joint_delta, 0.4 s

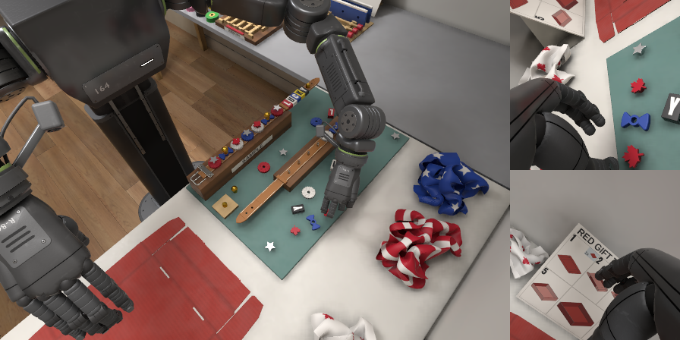R joints 129 48 -110 97 89 -71 49, 571 -221 401, 0 0 -100, 100 0 0, 81, tips 13 -10 103, 18 89 104, 3 89 105, -11 90 102, -24 88 86. L joints 74 39 -90 68 110 -49 -48, 607 173 78, 0 0 -100, -42 91 0, 31, tips 13 -18 104, 20 -62 105, 5 -62 105, -9 -34 55, -18 -33 49. Torso joints 737. Base. Camera 772 -135 723, -46 31 -83, 67 74 -9

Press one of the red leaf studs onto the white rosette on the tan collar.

L541540421613332617845503t500502500i500499500m500500500r500500501l500500501 B500500500
